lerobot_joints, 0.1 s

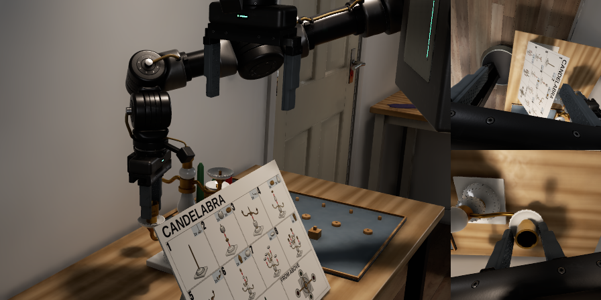R joints 68 -7 -56 23 -81 -42 123, 619 -59 978, 0 0 -100, 22 98 0, 39. L joints 138 42 -121 126 -73 30 -130, 419 295 1307, 0 0 -100, 87 -50 0, 110. Torso joints 930. Camera 399 1167 1507, 5 -95 -31, -100 -7 3
{"right_j1.pos": 68.0, "right_j2.pos": -7.2, "right_j3.pos": -55.6, "right_j4.pos": 23.2, "right_j5.pos": -80.9, "right_j6.pos": -41.6, "right_j7.pos": 122.8, "right_grip.pos": 36, "left_j1.pos": 138.4, "left_j2.pos": 41.8, "left_j3.pos": -121.0, "left_j4.pos": 126.5, "left_j5.pos": -72.6, "left_j6.pos": 30.1, "left_j7.pos": -130.3, "left_grip.pos": 100, "t1.pos": 929.9}

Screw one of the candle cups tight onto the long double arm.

{"right_j1.pos": 68.4, "right_j2.pos": -7.6, "right_j3.pos": -56.0, "right_j4.pos": 22.6, "right_j5.pos": -80.8, "right_j6.pos": -41.2, "right_j7.pos": 120.8, "right_grip.pos": 36, "left_j1.pos": 138.5, "left_j2.pos": 41.9, "left_j3.pos": -121.1, "left_j4.pos": 126.5, "left_j5.pos": -72.6, "left_j6.pos": 30.0, "left_j7.pos": -130.4, "left_grip.pos": 100, "t1.pos": 929.9}
